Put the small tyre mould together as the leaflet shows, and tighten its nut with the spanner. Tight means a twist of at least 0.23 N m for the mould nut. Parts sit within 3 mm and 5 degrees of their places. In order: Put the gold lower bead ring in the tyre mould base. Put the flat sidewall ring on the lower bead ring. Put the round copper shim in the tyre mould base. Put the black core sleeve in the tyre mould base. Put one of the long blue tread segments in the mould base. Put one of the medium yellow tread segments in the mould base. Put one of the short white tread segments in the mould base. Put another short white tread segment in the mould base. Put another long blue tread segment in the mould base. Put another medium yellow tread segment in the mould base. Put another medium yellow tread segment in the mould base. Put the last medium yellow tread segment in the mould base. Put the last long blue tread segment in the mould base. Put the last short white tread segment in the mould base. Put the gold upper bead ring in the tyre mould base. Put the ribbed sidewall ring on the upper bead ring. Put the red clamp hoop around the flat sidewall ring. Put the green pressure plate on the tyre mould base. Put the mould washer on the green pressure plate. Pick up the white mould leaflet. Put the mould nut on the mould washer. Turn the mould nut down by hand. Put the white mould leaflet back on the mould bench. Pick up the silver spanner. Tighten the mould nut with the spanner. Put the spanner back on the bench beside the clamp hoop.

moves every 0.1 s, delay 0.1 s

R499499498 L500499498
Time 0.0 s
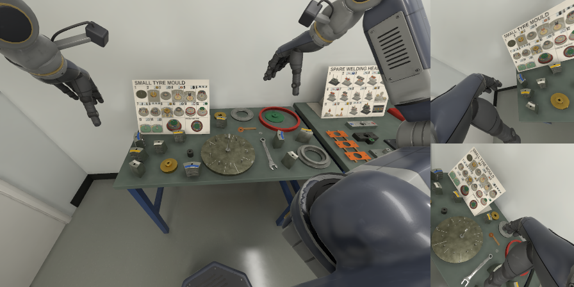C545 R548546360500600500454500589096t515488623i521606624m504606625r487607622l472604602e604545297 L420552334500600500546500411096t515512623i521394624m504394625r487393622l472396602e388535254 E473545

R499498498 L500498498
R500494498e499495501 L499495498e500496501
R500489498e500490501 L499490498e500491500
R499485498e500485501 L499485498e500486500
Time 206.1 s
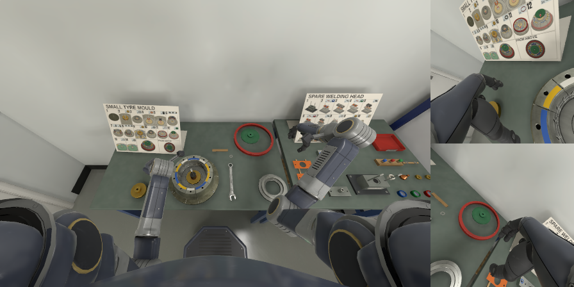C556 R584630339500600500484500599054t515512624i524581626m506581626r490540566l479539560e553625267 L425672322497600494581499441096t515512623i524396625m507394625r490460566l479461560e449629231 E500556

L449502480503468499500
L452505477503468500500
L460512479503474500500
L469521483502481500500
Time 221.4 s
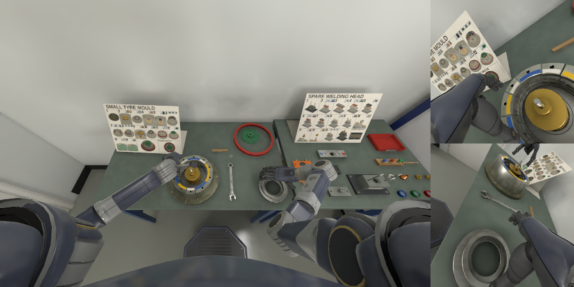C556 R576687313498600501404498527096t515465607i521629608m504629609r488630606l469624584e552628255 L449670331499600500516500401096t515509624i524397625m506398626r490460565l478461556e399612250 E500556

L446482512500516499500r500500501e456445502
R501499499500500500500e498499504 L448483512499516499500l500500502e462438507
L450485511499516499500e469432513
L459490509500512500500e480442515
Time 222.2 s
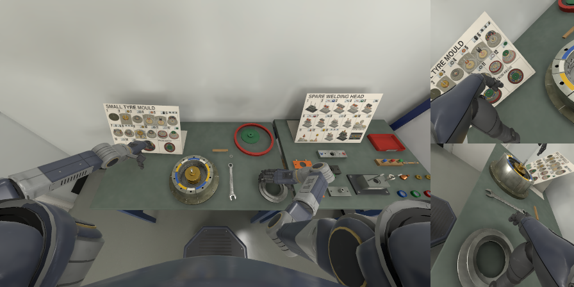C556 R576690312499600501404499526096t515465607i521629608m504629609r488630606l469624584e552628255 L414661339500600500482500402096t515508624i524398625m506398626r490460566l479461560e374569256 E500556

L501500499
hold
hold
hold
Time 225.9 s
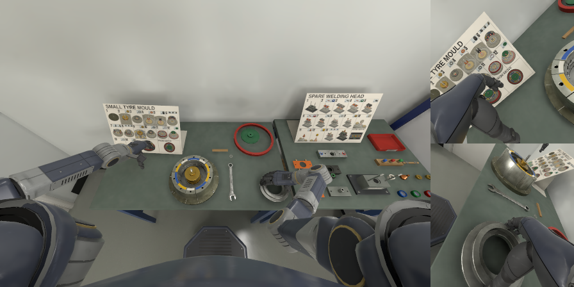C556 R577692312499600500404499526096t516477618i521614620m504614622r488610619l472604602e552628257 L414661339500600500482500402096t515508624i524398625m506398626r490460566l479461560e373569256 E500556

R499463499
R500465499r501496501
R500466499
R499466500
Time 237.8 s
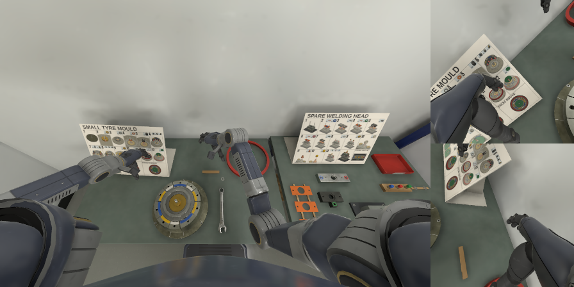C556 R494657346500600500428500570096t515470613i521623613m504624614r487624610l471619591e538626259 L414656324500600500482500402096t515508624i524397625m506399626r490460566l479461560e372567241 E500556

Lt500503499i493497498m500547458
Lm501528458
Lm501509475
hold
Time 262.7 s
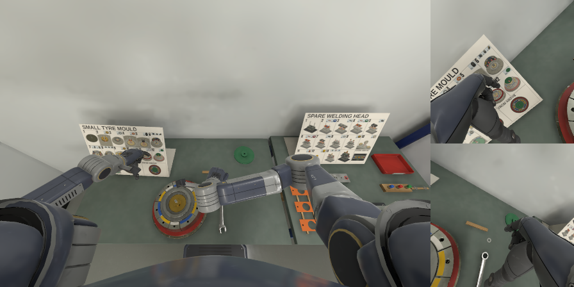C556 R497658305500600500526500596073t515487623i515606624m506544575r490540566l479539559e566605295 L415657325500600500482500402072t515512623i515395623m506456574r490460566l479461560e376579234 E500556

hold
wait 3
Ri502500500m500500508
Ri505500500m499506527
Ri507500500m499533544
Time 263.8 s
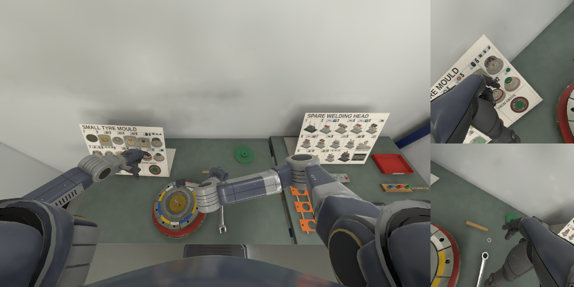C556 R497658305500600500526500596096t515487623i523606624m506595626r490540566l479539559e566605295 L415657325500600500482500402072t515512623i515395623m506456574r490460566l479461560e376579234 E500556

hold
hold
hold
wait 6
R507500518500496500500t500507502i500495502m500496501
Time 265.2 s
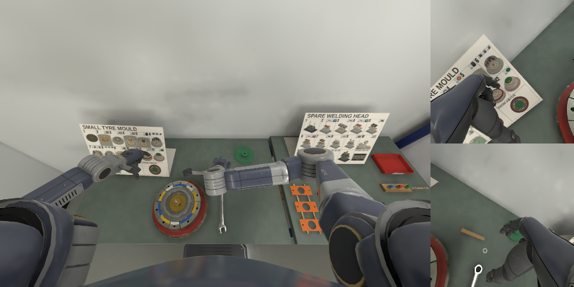C556 R502658322501600499514500599074t515503625i523591626m506594625r490540566l479539559e578595299 L415657325500600500482500402072t515512623i515395623m506456574r490460566l479461560e376579234 E500556

R519499556501488501500t500506500i500498500m500495500r500500498l500500499e522477504
R519500555501488501500t500502500i500498500r500499500l500500501e518478504
R521502555500487500500i500498500r500500501l500500501e514480503
R523505554500485500500i500502500m500499500r500500501e511481503
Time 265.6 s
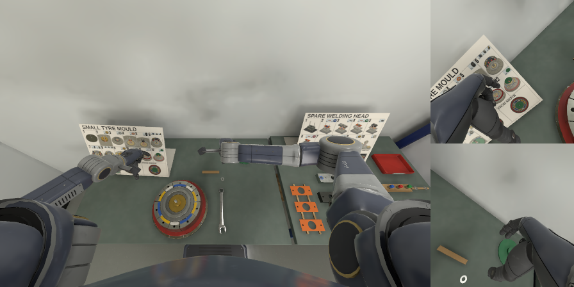C556 R509658344501600499499501600067t515507625i523590626m506589625r490540565l479539559e584587300 L414656325500600500482500402072t515512623i515395623m506456574r490460566l479461560e375579233 E500556

R526508552501484501500t500504500i500499500m500498500r500501499l500500499e508482504
R530514547501485501500t500509500i500497500m500496500r500500497l500500497e504486504
R534521539500486501500t501510500i500496500m500496500r500500497l501500497e499490505
R535528521501488501500t500496500i500503500m500501500r500500501l500500501
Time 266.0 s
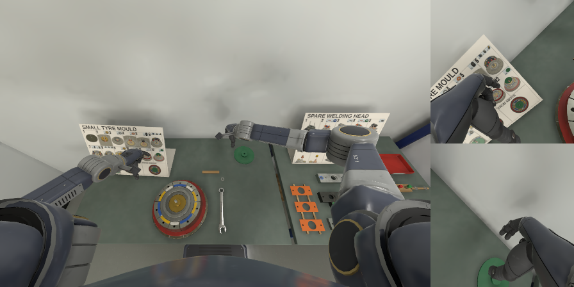C556 R522664370501600499473501596060t515512625i523588626m506585625r490540564l479539558e587578302 L414657325500600500482500402072t515512623i515395623m506456574r490460566l479461560e375579233 E500556

R535533503501489501500i500500499m500503500l500500502
R531536489500490500500
R527533485501490500500
R522531484501491500500
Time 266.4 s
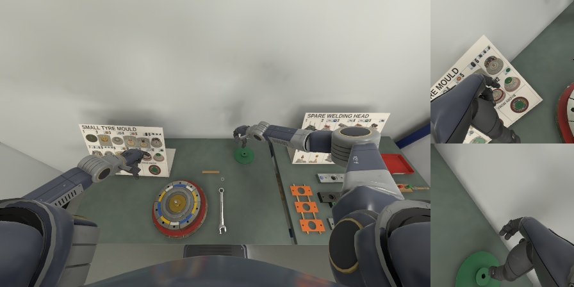C556 R535677372500600499459501591065t515507625i523588625m506587625r490540566l479539559e589581300 L414656325500600500482500402072t515512623i515395623m506456574r490460566l479461560e375579233 E500556

R519529487500495500500e503525484
R513524490500497500500
R507512494
hold
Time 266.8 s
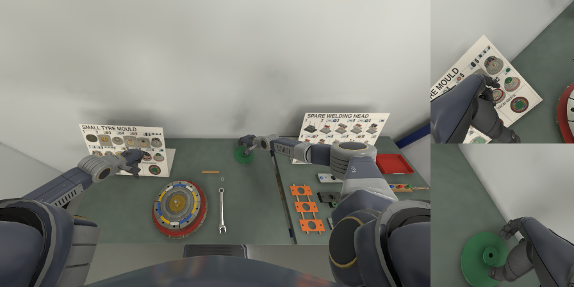C556 R543690367500600500451500587066t515507625i523587625m506588625r490540566l479539559e591590294 L414656325500600500482500402072t515512623i515395623m506456574r490460566l479461560e375579233 E500556

hold
hold
hold
R499499498
R499498498
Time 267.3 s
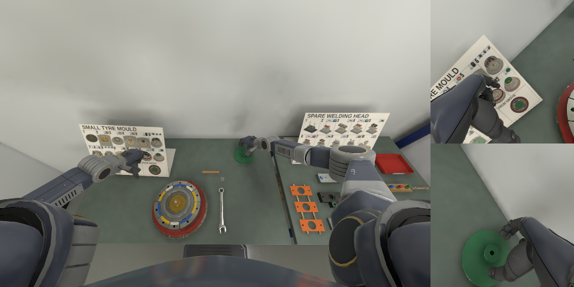C556 R544690366500600500450500587066t515507625i523587625m506588625r490540566l479539559e591590293 L414657325500600500482500402072t515512623i515395623m506456574r490460566l479461560e375579233 E500556

hold
hold
R500499498
hold
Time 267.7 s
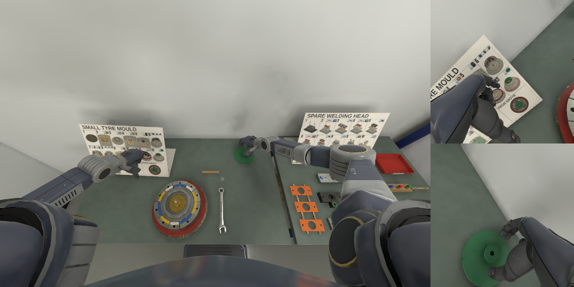C556 R543690366500600500450500587066t515507625i523587625m506588625r490540566l479539559e591590293 L414657325500600500482500402072t515512623i515395623m506456574r490460566l479461560e375579233 E500556

hold
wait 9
R500510499t500501500i500496501m500497500
R500521499t500509500i500488501m500489500
R500521498t500510500i500488500m500488500
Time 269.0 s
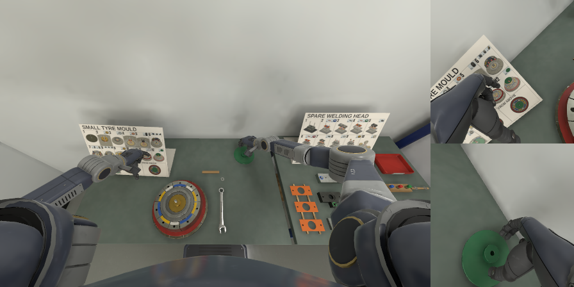C556 R543692366500600500450500587065t515507625i523587625m506587625r490540566l479539559e590592293 L414656325500600500482500402072t515512623i515395623m506456574r490460566l479461560e375579233 E500556

R501514498t500510500i500489500m500488500
R501507498t500509500i500487500m500488500
Rt500510500i500487500m500488500
Rt500511499i500499499m500500499
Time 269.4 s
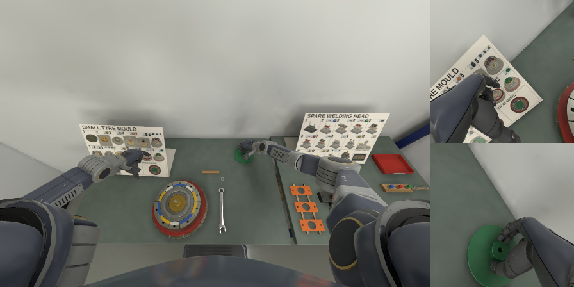C556 R543699366500600500450500587035t515520625i524570626m506571626r490540566l479539560e586600290 L414657325500600500482500402072t515512623i515395623m506456574r490460566l479461560e375579233 E500556

Rt500504499i500495499m500498499
Rt501513496i499491497m500493497r500500498l500500498
Rt502520494i498485496m500487496r500500497l501500497
Rt502523494i498485496m500487496r500500497
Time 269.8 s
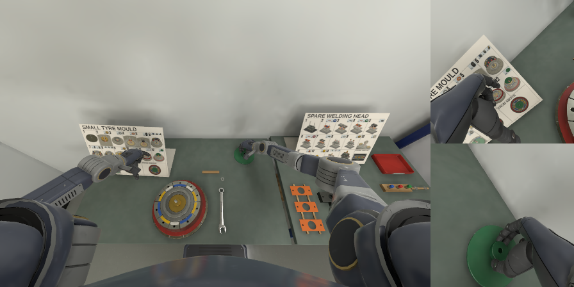C556 R544699366500600500450500587033t515521625i524569626m506570626r490540565l479539559e586600290 L414657325500600500482500402072t515512623i515395623m506456574r490460566l479461560e375579233 E500556

R501499499r500500497l501501497
Rr500500497
Rr500500497l500500498
Rr500500497l500500498
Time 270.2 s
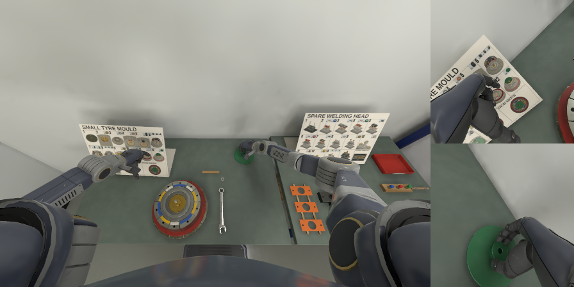C556 R544699366500600500450500587032t515521624i524567626m506569625r490540561l479540555e586600290 L414657325500600500482500402072t515512623i515395623m506456574r490460566l479461560e375579233 E500556

hold
Rr500501498l500501498
hold
hold
Rr499501498l500501499
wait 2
Rr500502499
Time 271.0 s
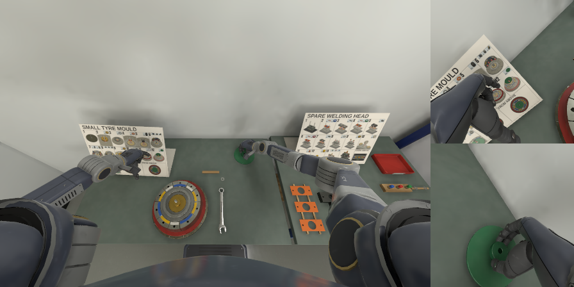C556 R544699366500600500450500587032t516521624i524567626m507569625r490542556l478542551e586600290 L414657325500600500482500402072t515512623i515395623m506456574r490460566l479461560e375579233 E500556

hold
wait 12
R501494499
R501488499
R500476500e513475512
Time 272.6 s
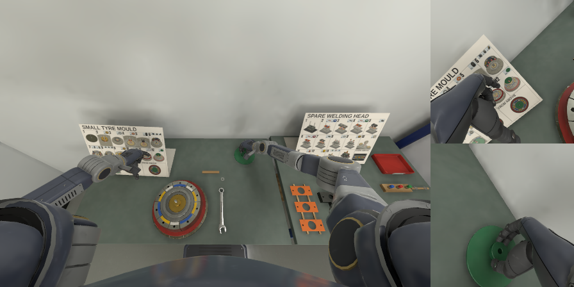C556 R544697366500600500450500587032t515521624i524567626m507569626r490543556l478542551e587598290 L414657325500600500482500402072t515512623i515395623m506456574r490460566l479461560e375579233 E500556

R500467499e516465515
R500461498e518470508
R499460497e518477501
R498462497e515480500
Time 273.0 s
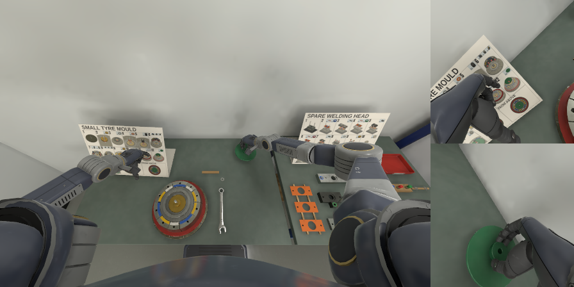C556 R544683366500600500450500587032t515521624i524567626m507569626r490543556l478542551e595585293 L414656325500600500482500402072t515512623i515395623m506456574r490460566l479461560e375578233 E500556

R496463496e512480501
R491466491e511483499
R485469486e509489497
R473475475e506501494
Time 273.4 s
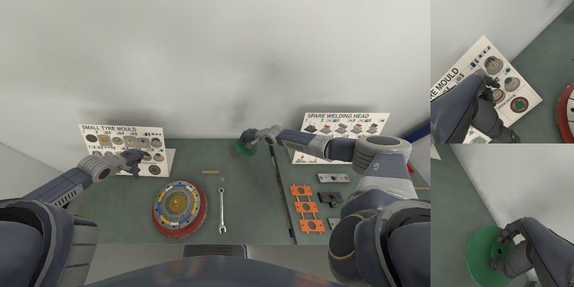C556 R541671363500600500450500587032t515521624i524567626m507569626r490543556l478542551e599579292 L414656325500600500482500402072t515512623i515395623m506456574r490460566l479461560e375579233 E500556

R462480467e502513492
R456487462e496522492
R456492461e490526494
R455495460e485526496
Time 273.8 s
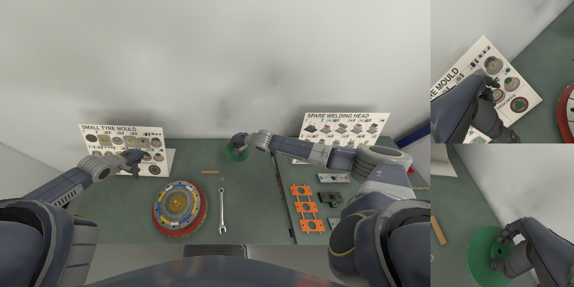C556 R524664350500600500451500587032t515521624i524567626m507569626r490543556l478542551e601584288 L414656325500600500482500402072t515512623i515395623m506456574r490460566l479461560e375578233 E500556

R454495460e481525499
R455495460500500500500e477524501
R455496460e473524503
R455495460e470522504
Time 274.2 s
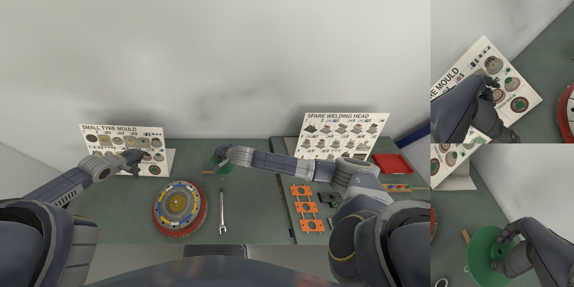C556 R501663330500600500451500587032t515521624i524567626m507569626r490543556l478542551e590599287 L414657325500600500482500402072t515512623i515395623m506456574r490460566l479461560e375579233 E500556

R455495460e466521504
R455495460e462519504
R456495460e459518503
R456495460e457516502
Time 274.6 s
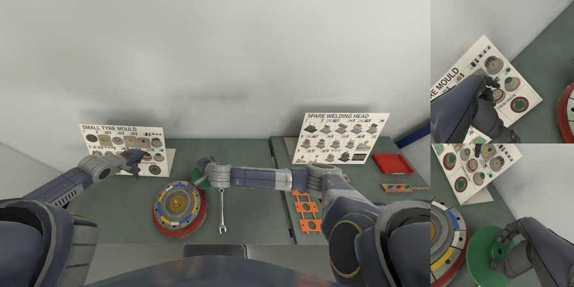C556 R483662315500600500451500587032t515521624i524567626m507569626r490543556l478542551e578606288 L414657325500600500482500402072t515512623i515395623m506456574r490460566l479461560e376579233 E500556

R456496460t503524493e454513501
R456496460e451509500
R458497461e451506499
R465500468e459503498
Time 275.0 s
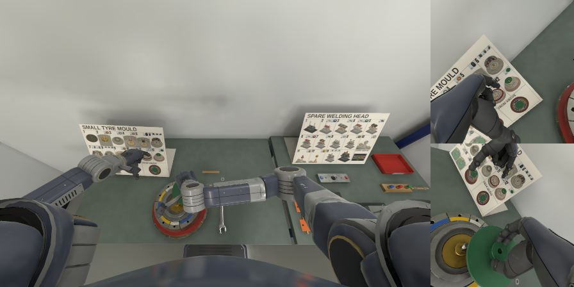C556 R464662298501600500451500587032t515521624i524567626m507569626r490543556l478542551e558612288 L415657325500600500482500402072t515512623i515395623m506456574r490460566l479461560e376579233 E500556

R475503476e470501497
R488502487e485500499
Re496499500
hold
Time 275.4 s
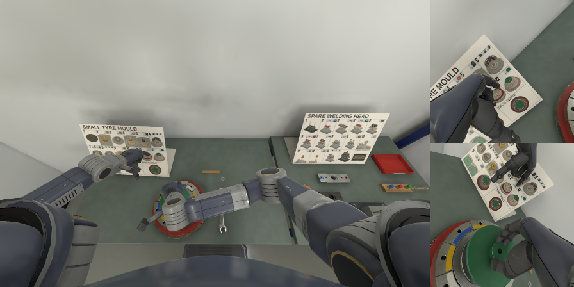C556 R454663290501600500451500587032t516521624i525567626m507569626r490543556l478542551e544613287 L415657325500600500482500402072t515512623i515395623m506456574r490460566l479461560e376579234 E500556

hold
hold
hold
hold
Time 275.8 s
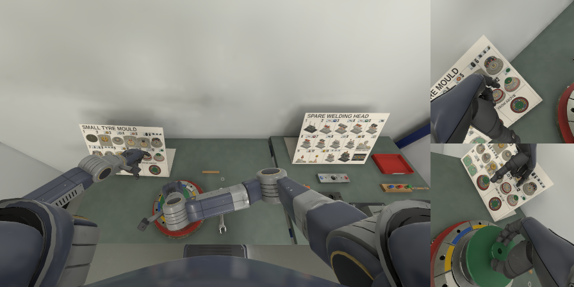C556 R454663290500600500451500587032t516521624i525567626m507569626r490543556l478542551e544613287 L415657325500600500482500402072t515512623i515395623m506456574r490460566l479461560e376579234 E500556

hold
hold
hold
hold
hold
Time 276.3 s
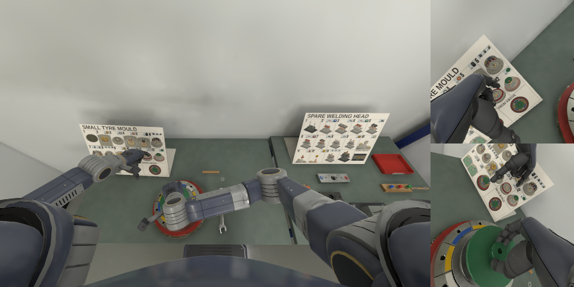C556 R454663290500600500451500587032t516521624i525567626m507569626r490543556l478542551e544613287 L415657325500600500482500402072t515512623i515395623m506456574r490460566l479461560e376579234 E500556

R501498499501500500500
R501500499502500501500
R501503498
R502505499
R502510499
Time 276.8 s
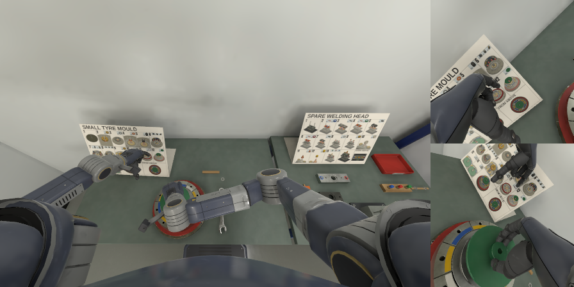C556 R454665290499600502451498587032t516521624i525567626m507569626r490543556l478542551e545614286 L415657325500600500482500402072t515512623i515395623m506456574r490460566l479461560e376579234 E500556

R501515499
R501515499e498501499
R501511499
R501504499
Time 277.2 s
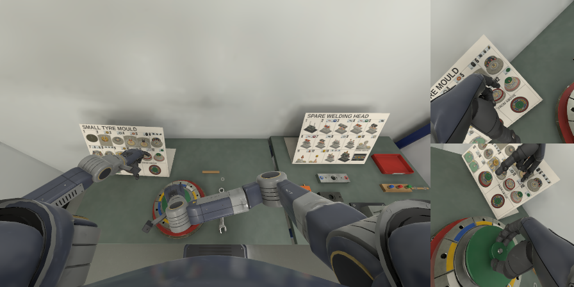C556 R454672290500600502451498587032t516521624i525567626m507569626r490543556l478542551e545615285 L415657325500600500482500402072t515512623i515395623m506456574r490460566l479461560e376579234 E500556

hold
hold
hold
Rt501523494m499489495
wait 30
Rt500523494m500489496
hold
hold
hold
R501500499t500519496i498489497m500491497
Rt500507499i499496499m500497499
Rt500499500i500501500m500501500
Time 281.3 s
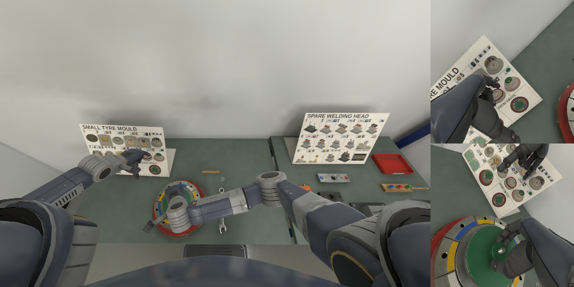C556 R454673290499600502451498587032t515521624i524567626m506568625r490543556l478542551e545615285 L415657325500600500482500402072t515512623i515395623m506456574r490460566l479461560e376579234 E500556

Rt500498500i500502500m500502500
Rt500497500i500503500m500503500
Rt500497500i500504500m500504500
Rt500491500i500512500m500510500r500499502l500500502
Rt500495500r500498506l500499503
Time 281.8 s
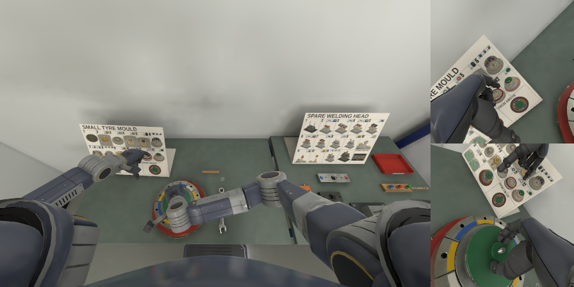C556 R454673290499600502451498587045t515515625i524575626m506575626r490543556l478542552e545615285 L415657325500600500482500402072t515512623i515395623m506456574r490460566l479461560e376579234 E500556

Rr500498504l500499504
R501500499r500497504
Rt500501500r500498504l501498504
Ri499500500
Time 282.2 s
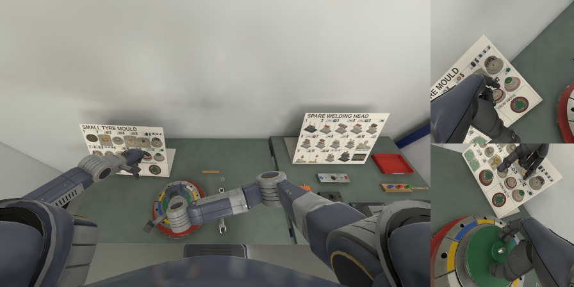C556 R454673290499600502451498587054t515512625i524581626m506581626r490540562l478541556e545615285 L415657325500600500482500402072t515512623i515395623m506456574r490460566l479461560e376579234 E500556

R501499499l501499503
Rr500501502
R502497499
R506489502
R513480507
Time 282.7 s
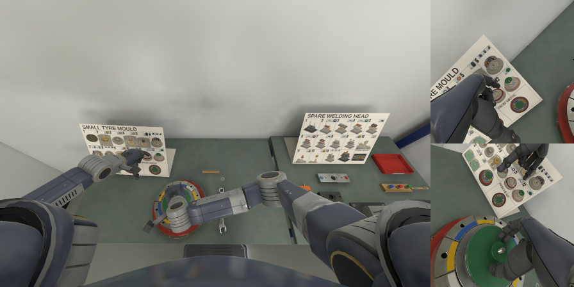C556 R454673290499600502451498587053t515513625i523581626m506581626r490540565l479539559e545615285 L415657325500600500482500402072t515512623i515395623m506456574r490460566l479461560e376579234 E500556

R523476514500503500500
R533476520499506499500e527496506
R540478525499507499500e534494505
R544480529499508500500e538494502
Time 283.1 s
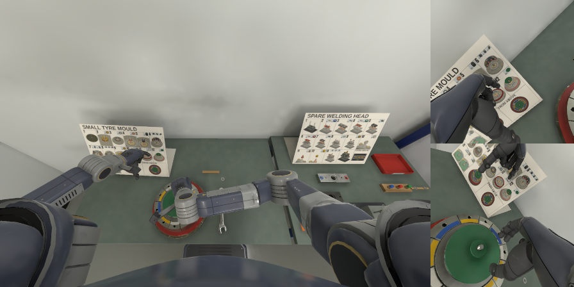C556 R466662298500600501456499590053t515513625i523581626m506581626r490540566l479539559e558614287 L415657325500600500482500402072t515512623i515395623m506456574r490460566l479461560e376579234 E500556

R539487525499506500500e534494500
R530495518500503499500
R517499510500502499500
hold
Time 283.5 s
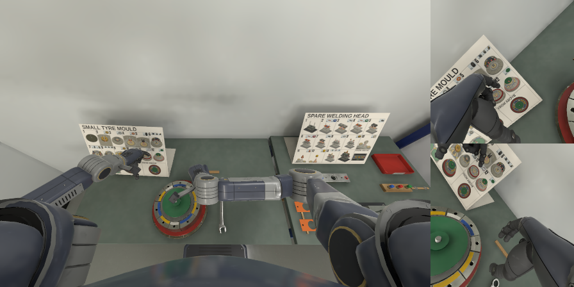C556 R480658307500600500462500593053t515513625i523581626m506581626r490540566l479539559e569612286 L415656325500600500482500402072t515512623i515395623m506456574r490460566l479461560e375579234 E500556

hold
hold
R501499499
hold
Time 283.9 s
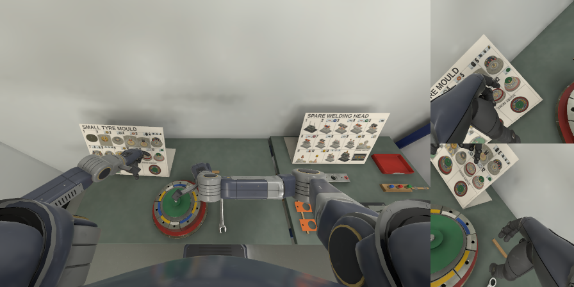C556 R481658308500600500463500593053t515513625i523581626m506581626r490540566l479539559e570612286 L415656325500600500482500402072t515512623i515395623m506456574r490460566l479461560e376579234 E500556

R502499499
R503500500
hold
hold
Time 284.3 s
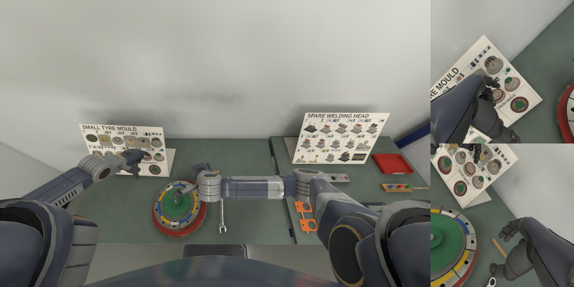C556 R481658308500600500463500593053t515513625i523581626m506581626r490540566l479539559e570611286 L415656325500600500482500402072t515512623i515395623m506456574r490460566l479461560e375579234 E500556

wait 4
Rt500499500i500501500m500499499
Rt499493501i498508501m499486493
Rt499484501i495517500m499470478
Rt500479499i494520498m500467460
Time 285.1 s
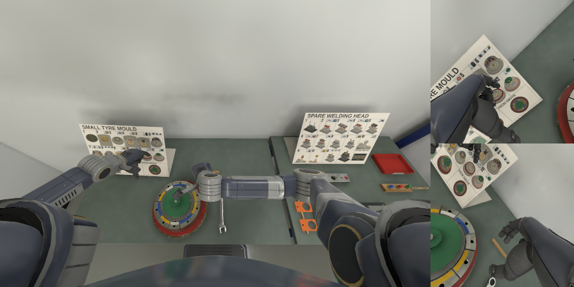C556 R481658309500600500463500593056t515508625i522587627m506571621r490540566l479539559e570611286 L415656325500600500482500402072t515512623i515395623m506456574r490460566l479461560e376579234 E500556

Rt501483497i494515497m500480459
Ri498507498m500494475
Rt500496499i498502499m501498493
Rm501500497
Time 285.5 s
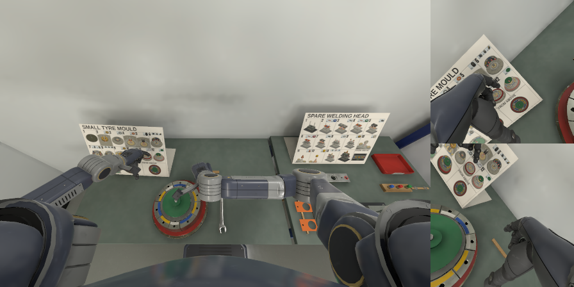C556 R481658309500600500463500593071t515488623i516605624m505544576r490540566l479539559e570611286 L415656325500600500482500402072t515512623i515395623m506456574r490460566l479461560e376579234 E500556

hold
hold
hold
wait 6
R505499516500496500500t500503501i500497501
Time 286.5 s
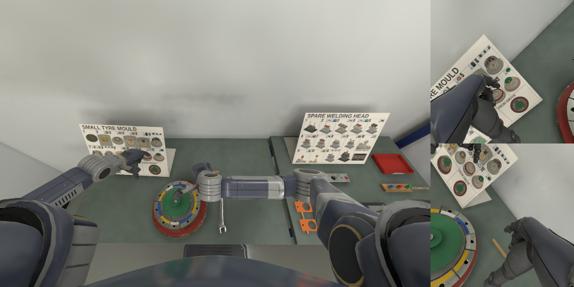C556 R481658309500600500463500593071t515488623i515604624m507544574r490540566l479539559e570611286 L415656325500600500482500402072t515512623i515395623m506456574r490460566l479461560e376579234 E500556

R510499534500491500500t500511501i500488501e518483512
R515500547500487500500t500511501i500488501e523475516
R517502553500485501500t500511500i500490496e522472517
R519505554500482501500t500509495i500491488e520469518
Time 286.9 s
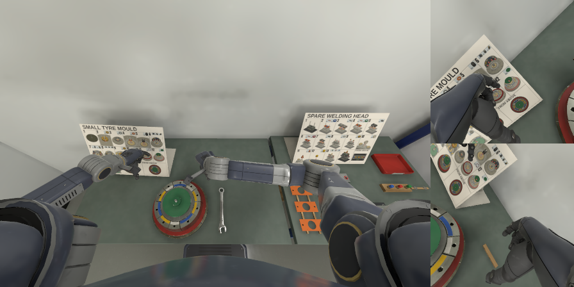C556 R487659328501600500447501585052t515500624i515589625m507544574r490540566l479539559e579602292 L415657325500600500482500402072t515512623i515395623m506456574r490460566l479461560e376579234 E500556

R520508551500480500500t500511489i501489483e515466519
R521512542500480501500t501512484i501490487e510467518
R521516533500481501500t501510487i501490494
R521522520501482501500t501512492i500497498
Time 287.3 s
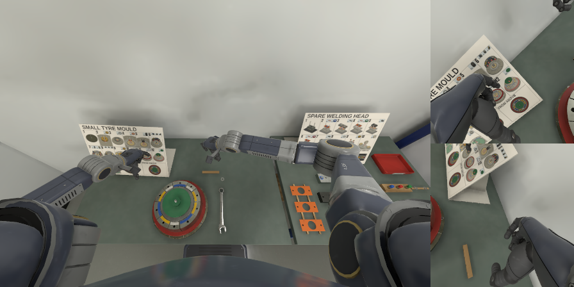C556 R495664347501600499424501565029t516515609i516575608m507544574r490540566l479539559e583588300 L414657325500600500482500402072t515512623i515395623m506456574r490460566l479461560e375579233 E500556

R521529503501483501500i501495499
R522536486501484501500t500501499i501495499m500500499
R519539470501485501500t500498500i501497500m499500500
R516540462500485500500t500501500i500499500
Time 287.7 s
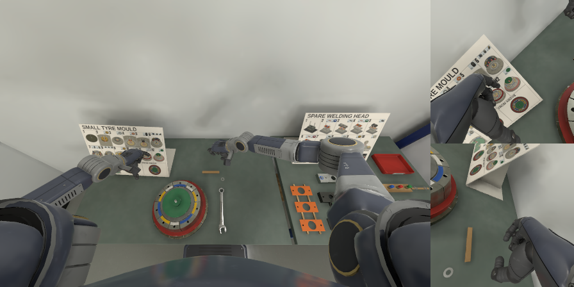C556 R504680342500600500410500545021t517521606i517569607m506544574r490540566l479539559e586592296 L414656325500600500482500402072t515512623i515395623m506456574r490460566l479461560e375579233 E500556

R515539462500484500500
R513536467500486500500i500497499e502526476
R509530476500492500500i499501500e498519482
R506520486
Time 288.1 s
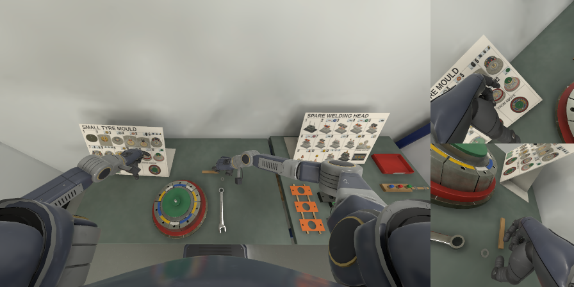C556 R509696329500600500404500527018t517524606i517569607m506544574r490540566l479539559e587603286 L414656325500600500482500402072t515512623i515395623m506456574r490460566l479461560e375579234 E500556

R503508494i500501501
hold
hold
hold
hold
